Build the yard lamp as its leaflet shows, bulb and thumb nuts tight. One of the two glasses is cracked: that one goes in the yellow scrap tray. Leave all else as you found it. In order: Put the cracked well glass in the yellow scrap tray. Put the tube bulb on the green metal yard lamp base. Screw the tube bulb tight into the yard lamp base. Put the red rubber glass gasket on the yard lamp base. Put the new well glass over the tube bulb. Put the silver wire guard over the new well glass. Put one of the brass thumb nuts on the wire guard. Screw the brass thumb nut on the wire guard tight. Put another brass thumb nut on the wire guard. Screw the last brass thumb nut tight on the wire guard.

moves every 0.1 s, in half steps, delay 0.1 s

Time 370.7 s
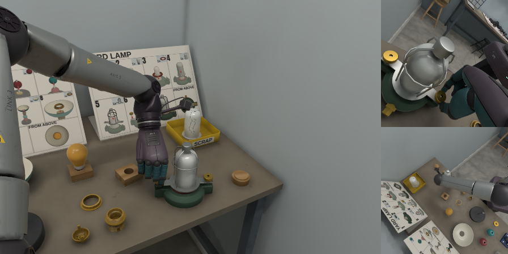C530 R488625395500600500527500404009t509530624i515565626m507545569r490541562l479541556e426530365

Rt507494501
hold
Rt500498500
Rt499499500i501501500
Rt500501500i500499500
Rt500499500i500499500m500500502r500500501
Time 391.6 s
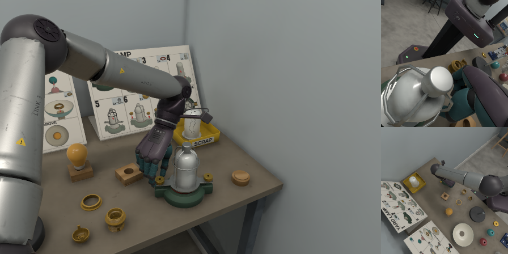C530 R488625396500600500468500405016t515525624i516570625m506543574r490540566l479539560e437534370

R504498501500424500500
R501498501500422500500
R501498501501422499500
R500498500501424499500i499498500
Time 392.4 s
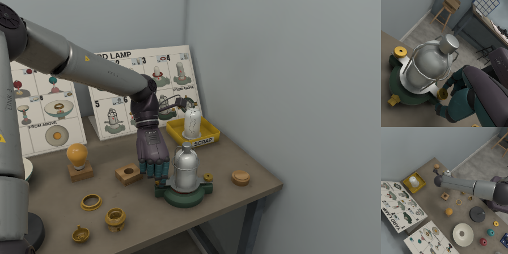C530 R488624397499600500552501415018t515525624i514572626m506543574r490540566l479539560e424527362

R503498500501422499500
R500498500501424499500i501494499
R499498499501424499500i501494499
R499498499501422499500
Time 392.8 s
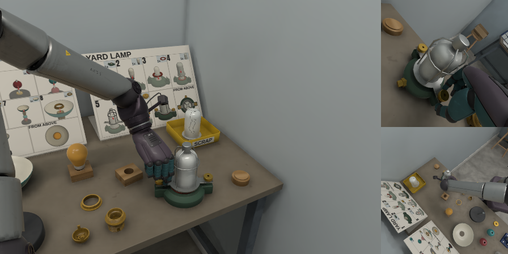C530 R488624397500600500583501444016t515525624i516569625m507543574r490540566l478539560e420521355

R501498501501422499500
R504500499500422500500i500498500
R503500500501522501500
R504500501500548503500i500502501
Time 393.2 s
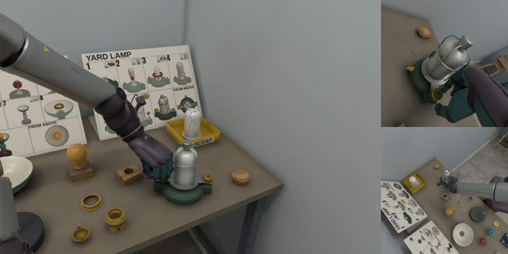C530 R487624396501600502593500463013t515525624i515564625m506543574r490540566l478539560e417516349

Ri500504501
Ri500504501
Ri500504500
R501500496500510503500i500504500
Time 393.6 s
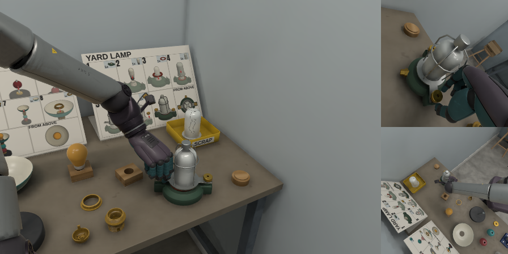C530 R488624397501600501587500450015t515525624i515567626m506543574r490540566l478539560e418519353

R501500496500526503500
R503500497499540501500i499503500
R503500497499548501500i499501500
R500498497500550500500i499499500
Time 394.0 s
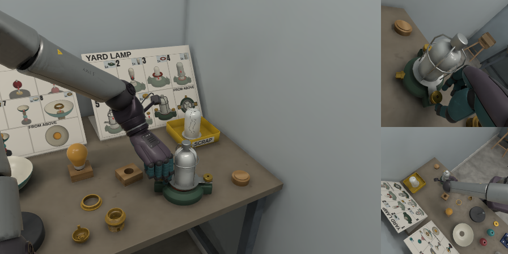C530 R488625397500600500577500436017t514524624i515571625m506543574r490540566l478539560e419522356

R500498497500552500500t501500500i500499500
R500498497500544500500
hold
Rt503501500
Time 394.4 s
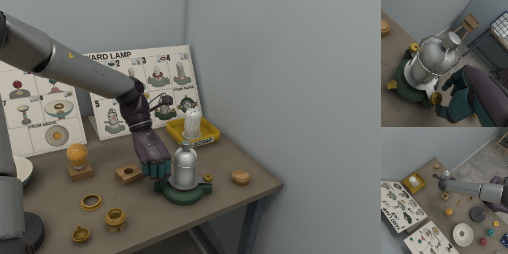C530 R488624397500600500559500419018t513523624i515570625m506543574r490540566l478539560e421525360

Rt503502500
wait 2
Rt502501500i500495500
hold
Ri500495500
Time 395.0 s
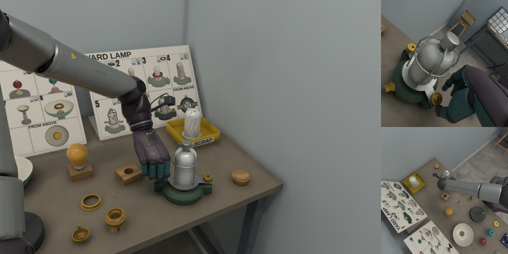C530 R488624397500600500558500418017t514522624i515567626m506543574r490540566l478539560e422525360

Ri500494500
Ri500495500
Ri501494500
Ri501494500
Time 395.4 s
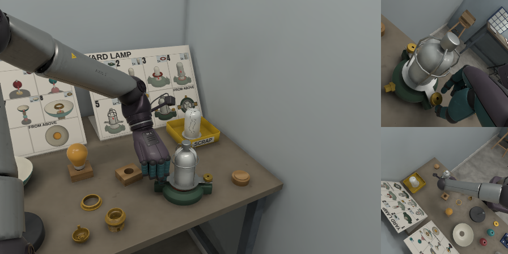C530 R488624397500600500558500418015t513522624i515561626m506543574r490540566l478539560e422525360

Ri501494500
R500500497i500494500
Ri500494500
Rt502505500i501497499
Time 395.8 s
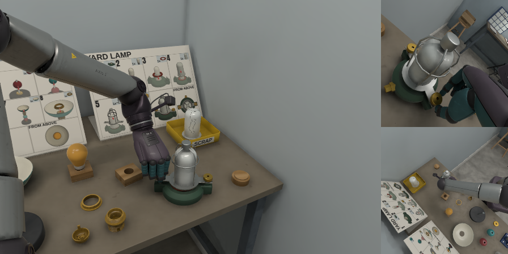C530 R488624397500600500558500418011t514522624i516554626m506543574r490540566l478539560e421525360

Rt502509499i501494497m500500498r500500498l501500498
Ri501495497m500500497r500500497l501500497
Rt502511498i501494497m500500497
R500498500t502512497i501493496m500500497r500500497l501500497
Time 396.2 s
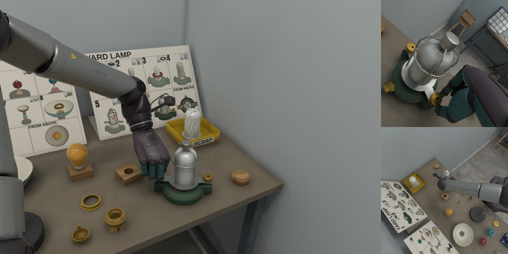C530 R487624396500600500558500418009t514523625i517551625m506543572r490540564l479539557e421525360

Rt502513497i501492496m500500497r500500497
Rt502514497i502491495m500500497l500500498
Ri502489495m500500497r500500497l500500498
Rt502515497i502487495m500500497l500500498
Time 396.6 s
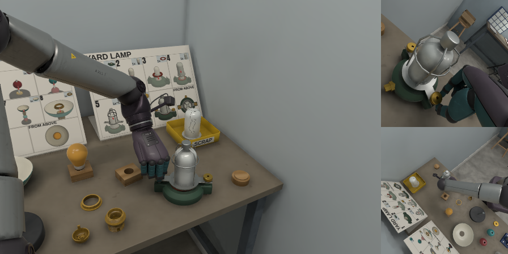C530 R487625397500600500558500418007t513525624i517553625m506544568r490540561l479539555e421525360

R501496496m500500497r500501497l500501498
Rm500500497l500501498
hold
Rt505511497i502488496m500501498r500501498l500501498
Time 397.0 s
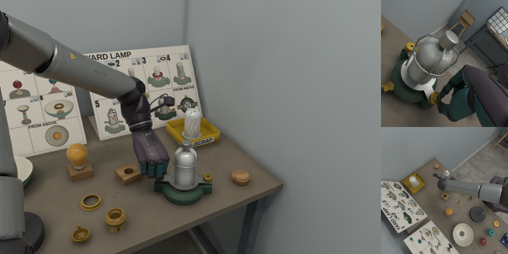C530 R487625396500600500558500418000t511534623i517549624m506544565r490541558l479540552e421525360

hold
R501498501r500501499l500501499
R500498500t504507499i502489496m500501499r500502499
Ri502488496
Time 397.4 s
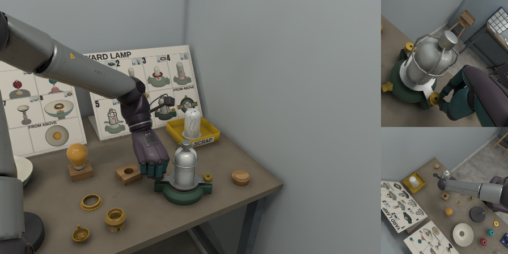C530 R487625396500600500558500418000t512536622i517548625m506545563r490542556l478541551e421525360

hold
R500498500t504509498i502487494
hold
hold
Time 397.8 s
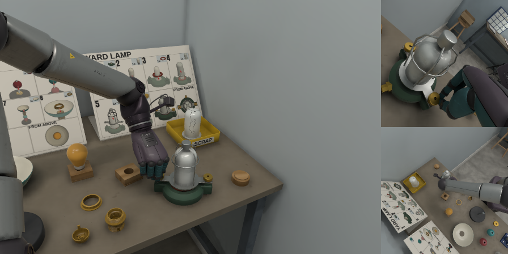C530 R487625395500600500557500418000t512538622i520547624m506545563r490543556l478541551e421525360

hold
R497496500t503506499i498489495
R494496497t502504499i497490496
R493496493
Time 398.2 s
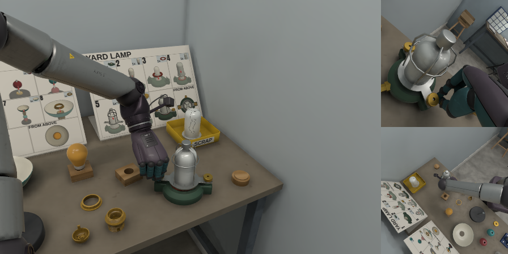C530 R487624395500600500557500418000t513539623i519547624m506545563r490543556l478541551e421525359

R490496487t504506498i501494497
R492496486t504507499i501497499
R493496490i501497499
R503500500t504508498
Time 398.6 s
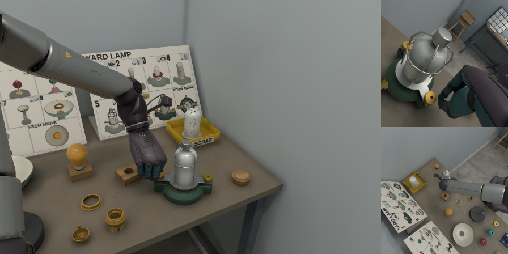C530 R485624394500600500558500418000t512536623i518545624m506545563r490543556l478541551e420524358

hold
hold
hold
hold
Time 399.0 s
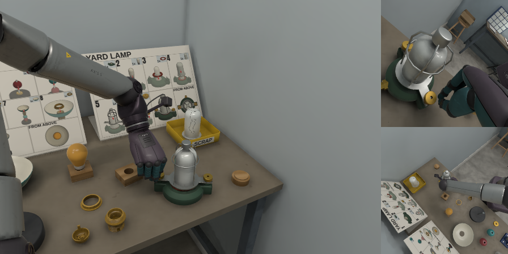C530 R486624395500600500558500418000t512538623i518547624m506545563r490543556l478541551e420524358

Ri500496498
Rt503498501i499506502m500498506
Rt502484504i499528505m499500530r499499502l500500501
Rt501468503i502547503m499523554
Rt501455499i503548499m500558554r500497506l501498505
Rt501465497i505531497m501554533r500498507l501498506
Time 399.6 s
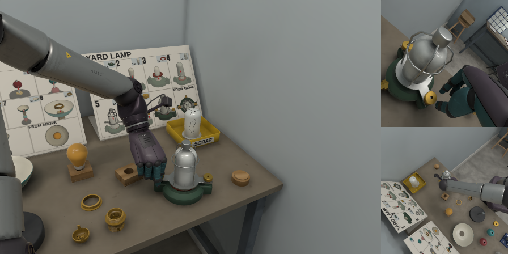C530 R486624395500600500558500418033t514516627i518578629m505552606r490542558l478541552e420524358

Rt501479496i504515497m501535509r500499504l500499504
Ri503511497m501517500r500500502l500500502
Ri502507498r500500502l500500502
hold
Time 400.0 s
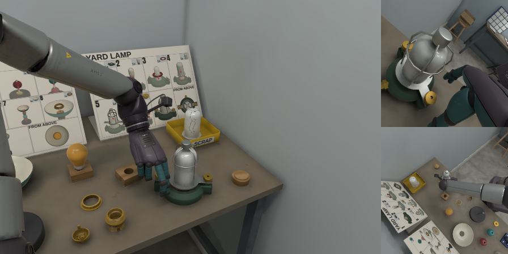C530 R486624395500600500558500418096t515488623i523605625m506604626r490540564l478540557e420524358

Rr500500502
Rt500501501i500499501m500499500l501500501
R501498499500504500500r500500501
R501498501500508500500t500505502i500495501m500495500
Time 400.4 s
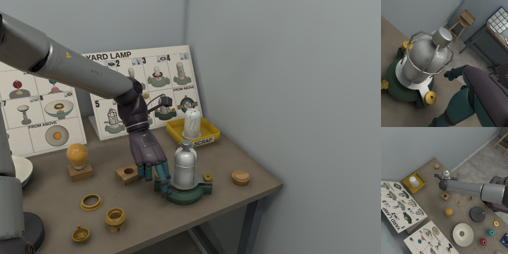C530 R486624395500600500557500418096t515488623i524604625m507605626r490540566l479539559e420524358

R503498503500514500500
R504500504500518500500t500506502i500496501m500499500
R506500506500522500500t500502500i500497500m500498500
R506500508501524501500t500510500i500495500m500489500
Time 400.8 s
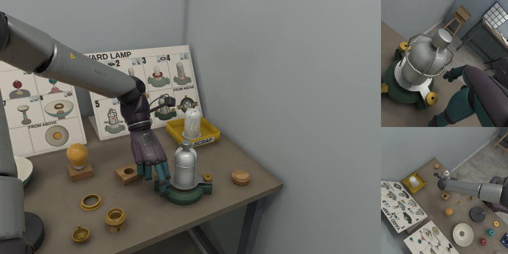C530 R486624396500600500550500413091t515494625i524599626m507602626r490540566l479539559e422526361

R506500508501526501500
R504498510500526500500t500510500i500489500m500489500
R504498510500526500500t500499500i500498500m500500499
R506498508500526500500t500505500i500495500m500497499r500500498l500500499
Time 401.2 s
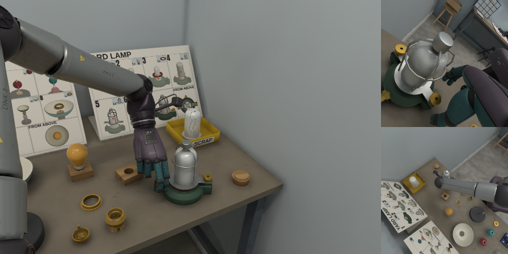C530 R487624397500600500536500407070t515504625i523590626m506590625r490540566l479539559e424529364

R506500508501526501500t500506500i500494500m500495500r500500501l500500501
R507498507500526500500t500509500i500489500m500488501r500500501
R506498508500524500500t500509500i500489500m500489501r500500501l500500501
R506498506500520500500t500509500i500491500m500495500
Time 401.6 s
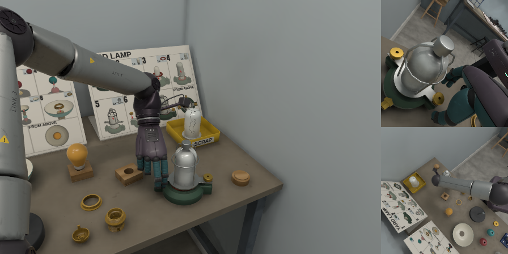C530 R488624399500600500522500403054t515511625i523581626m506581626r490540566l479539560e428531367

R504500504501516501500i500495500m500495500
R503500503501510501500t500502500i500497500
Rt500500499m500498499
Rt500505499i500496499m500496499r500500498l500500498
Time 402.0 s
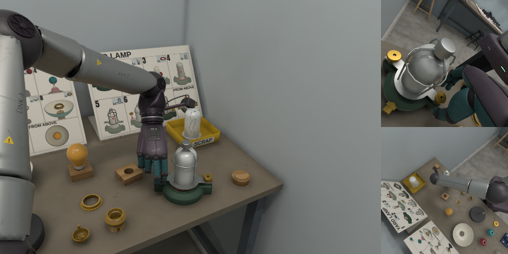C530 R488624400500600500515500401044t515517625i523576626m506576626r490540566l479539560e429532368

R500498497500502500500t500501500i500499500m500499500r501500500l500499500
Rr500500501
Rr500500501l500500501
Rt500503500i500498500m500498500
R501500499t500507499i500496499m500497499r500500499l500501499
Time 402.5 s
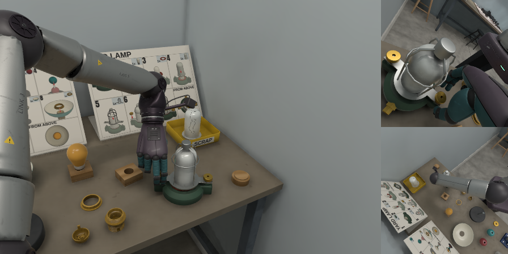C530 R488624400500600500514500401041t515519625i523575626m506575625r490540566l479539560e430532368

R500502497t500503500i500497500m500497500l501500500
Rt500505500i500495500m500495500
R500502497
Rt500505500i500495500m500495500
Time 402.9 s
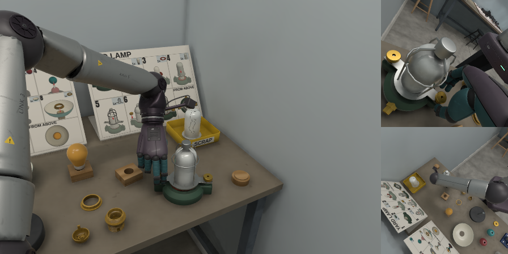C530 R488625400500600500514500401029t515525625i523569625m506569625r490540566l479539560e430533368

Rt500505500i500495500m500495500
Rt500499500i500495500m500495500
Rt500499500i500495500m500495500
Ri500495500m500495500
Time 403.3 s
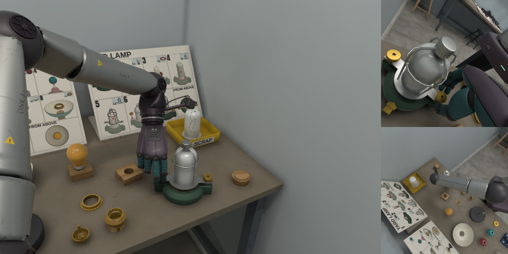C530 R488625400500600500514500401023t515525625i524563626m506563625r490540566l479539560e430533368

Ri500495500m500495500
Ri500499500m500495500
Rt500505499i500497499m500499499
Rt501515496i499493497m500495497r500500499l500500498
Rt502524493i498488496m499491495r500500497
Rt502524493i498488496m499490496l500500497
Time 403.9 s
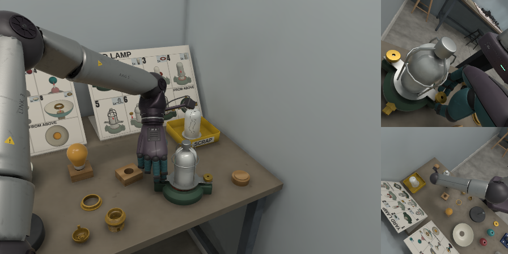C530 R488625400500600500514500401018t515527624i524561625m506560625r490540565l479539558e430533368

Ri498487496m499489496r500500497
Rt502523492m500489495r500500497l501500497
Rt502524492i497487495
Rt502525492i497487495r500500497l500500498
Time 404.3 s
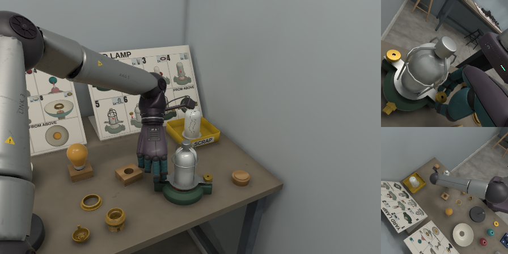C530 R488625400500600500514500401017t515527624i524561626m507559625r490540561l480539555e430533368

R501498496500498500500i497486495r500500497l500500498
R501498496500496500500t502526491l500500498
R501498493500494500500r500501498l500501498
R501498493500494500500
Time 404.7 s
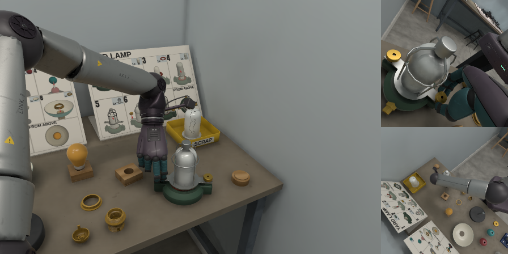C530 R488625400500600500516500401018t515527624i524560626m507559625r490540558l479540552e429533368

R501498490500494500500
R501498487500494500500r499501499l500501499
R501498484500492500500
R501498484500492500500
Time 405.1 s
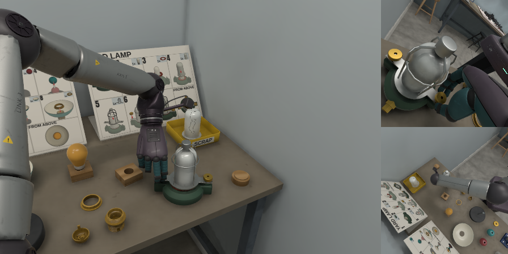C530 R488625399500600500520500402017t515525625i524559625m507557624r490541557l479541552e428532367

R503498483500492500500i498489495m499492496r500501499l500501499
R503498483500492500500
R503498483500492500500
R503498483500492500500
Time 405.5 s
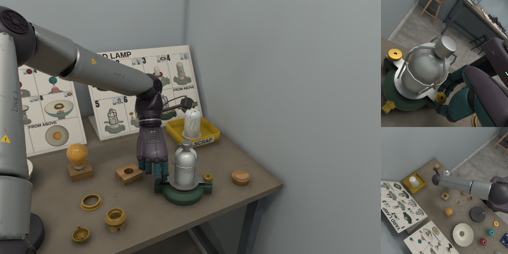C530 R488625398500600501525501403017t514525625i524559625m506557624r490542556l478542551e427530366

R503498483497492500500
R503496486497492500500
R503496486497492500500
R504496484500494500500
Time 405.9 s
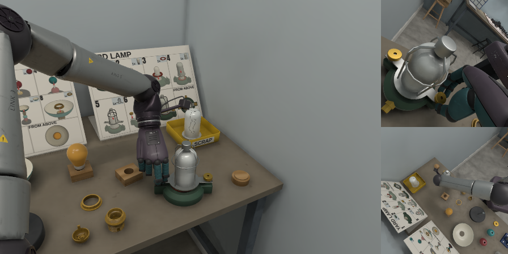C530 R488625397500600500529500404017t514525625i524559625m506557624r490542556l478542551e426529365

R504498484500494500500
R504498484500492500500t504528490i498489496m499494497r500501500
R504498484500492500500
R504498484499492499500
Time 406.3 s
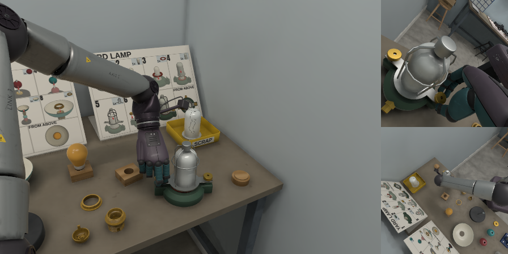C530 R488625395500600501533501406017t514526624i524559625m506556624r490543556l478542551e426528364

R506498483499492499500
R506498486499492499500
R506498486500494500500
R506498486500496500500
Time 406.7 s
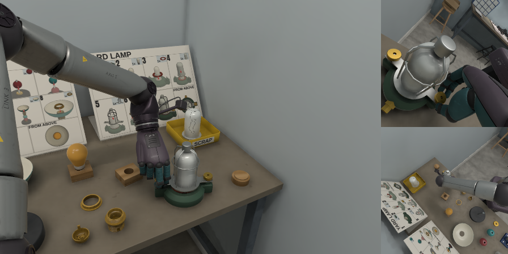C530 R489625394500600501538501408016t514526624i524559625m505556623r490543556l478542551e425527363

R504498487500496500500t506528491i498488496m500495498
hold
R504498490
hold
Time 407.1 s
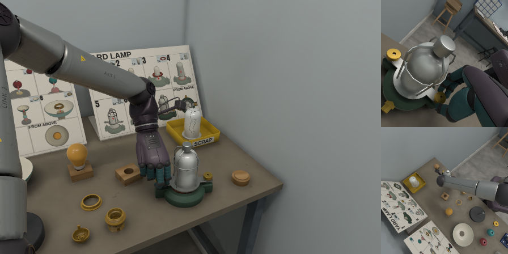C530 R489625393500600501540501408016t514526624i524559625m506555623r490543556l478542551e424526362

hold
R503498494t503518495i498492497m500498499
R503498497t501503500i500499500m500499500
R503498500t500498500i500502500m500502500
R503496503t500497500i500504500m500504500
Rt501494499i500510500m500512500r500499501l500499501
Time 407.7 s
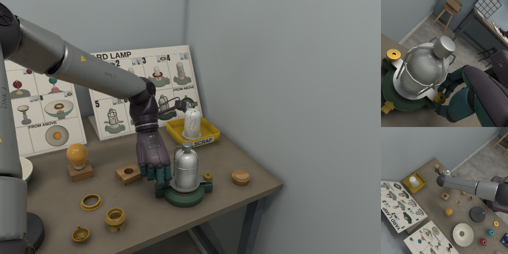C530 R489625394500600500539500408022t514522625i524562625m506559624r490543556l478542551e424527362

Rt501493499i500512500m500516501r500498504
Rt501497500i500509500r500499504l501498505
Rt500502500m501506501r500499507l501499504
Ri499501500l501498504
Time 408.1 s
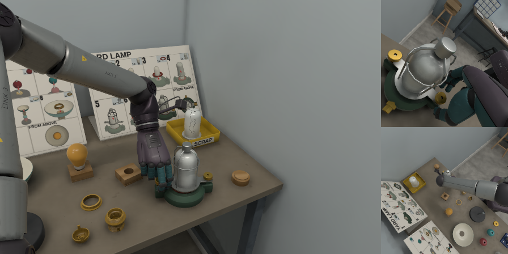C530 R489625394500600500539500408039t515518624i524572625m506573625r490541561l479540555e425527362

Rr500499505l501498503
Rt500501500r500500502l500499503
Rr500500502l500500502
R499500499t500503500i500499500m500499500l500501502
R500500500t501510498i500495499m500496499r500500499l500501500
